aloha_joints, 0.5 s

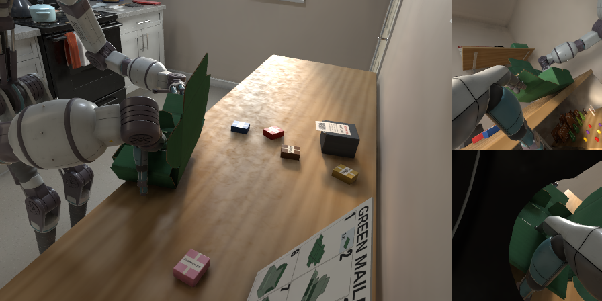R joints 51 32 -33 85 81 -94 -75, 656 -174 882, 0 0 -100, -29 96 0, 119, tips 22 -9 152, 30 130 153, 6 131 154. L joints -2 33 1 106 128 -46 -97, 524 218 877, 50 -66 -56, -33 44 -83, 119, tips 21 14 151, 30 -130 154, 6 -130 154. Torso joints 537. Base. Camera 1086 -780 1416, -29 80 -52, 92 38 7
[-0.037, 0.570, 0.011, 1.843, 2.242, -0.794, -1.686, 1.00, 0.021, 0.014, 0.151, 0.030, -0.130, 0.154, 0.006, -0.130, 0.154, 0.888, 0.551, -0.583, 1.485, 1.411, -1.648, -1.316, 1.00, 0.022, -0.009, 0.152, 0.030, 0.130, 0.153, 0.006, 0.131, 0.154, 0.537, 0.000, 0.000, 0.000]

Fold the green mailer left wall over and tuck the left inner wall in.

[-0.035, 0.570, 0.011, 1.843, 2.242, -0.794, -1.686, 1.00, 0.021, 0.014, 0.152, 0.030, -0.130, 0.154, 0.005, -0.131, 0.154, 0.882, 0.547, -0.590, 1.472, 1.400, -1.638, -1.330, 0.99, 0.022, -0.008, 0.152, 0.030, 0.130, 0.154, 0.006, 0.130, 0.154, 0.537, 0.000, 0.000, 0.000]
